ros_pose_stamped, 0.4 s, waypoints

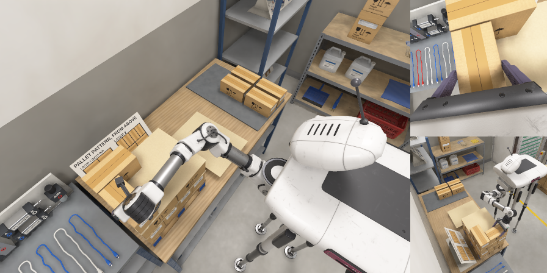R 631 430 1265, 58 -1 -81, -2 -100 0, 100. Base. Camera 243 481 2081, 34 -45 -83, -80 -60 0
pose: {position: {x: 0.6312, y: 0.4301, z: 1.2651}, orientation: {x: 0.952, y: -0.009, z: 0.305, w: 0.005}}
gripper: {position: 0.0999}
base: {forward: 0.0000, left: 0.0000, turn_left: 0.000}

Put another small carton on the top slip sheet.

pose: {position: {x: 0.6311, y: 0.4298, z: 1.2892}, orientation: {x: 0.952, y: -0.008, z: 0.305, w: 0.005}}
base: {forward: -0.0002, left: -0.0002, turn_left: 0.000}
